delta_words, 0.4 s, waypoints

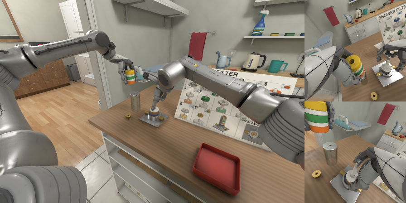R 13 302 544, -33 94 10, 26 -1 96, 71, tips 11 7 134, 26 94 135, 6 95 135, -11 44 71. L -119 201 616, 23 96 -16, -58 0 -82, 40, tips 14 -21 134, 26 -77 136, 8 -77 135, -11 -47 60. Head 35 28. Camera 1281, 0 47 88, 100 0 0

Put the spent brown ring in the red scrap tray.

R right 3 down 43 near 1 open 1t500501500m500500500r500500501 L right 0 close 15t500479495i499511498m500510497r500501500
